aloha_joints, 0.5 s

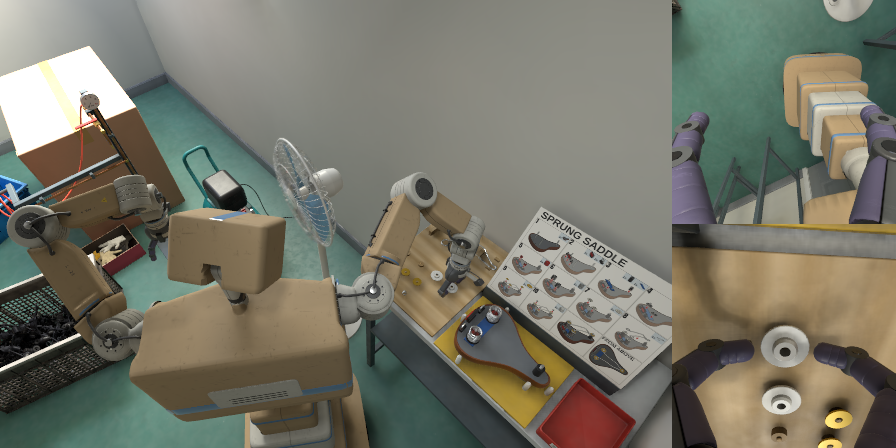R joints 108 27 120 102 50 7 19, 218 -586 18, 0 0 -100, -55 84 0, 46, tips 0 -31 130, 0 31 131. L joints 134 34 -105 117 -83 36 -100, 331 238 264, 0 0 -100, 0 -100 0, 126, tips 0 75 146, 0 -74 147. Torso joints 498. Base. Camera -414 -197 1203, 63 -3 -77, -13 -99 -7
[2.335, 0.593, -1.825, 2.041, -1.457, 0.620, -1.737, 1.00, 0.000, 0.075, 0.146, 0.000, -0.074, 0.147, 1.879, 0.469, 2.101, 1.788, 0.879, 0.118, 0.335, 0.36, 0.000, -0.031, 0.130, 0.000, 0.031, 0.131, 0.498, 0.000, 0.000, 0.000]

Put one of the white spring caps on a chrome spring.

[2.335, 0.593, -1.825, 2.042, -1.457, 0.620, -1.737, 1.00, 0.000, 0.075, 0.146, 0.000, -0.074, 0.147, 1.872, 0.470, 2.108, 1.784, 0.876, 0.111, 0.339, 0.27, 0.000, -0.024, 0.130, 0.000, 0.026, 0.131, 0.498, 0.000, 0.000, 0.000]
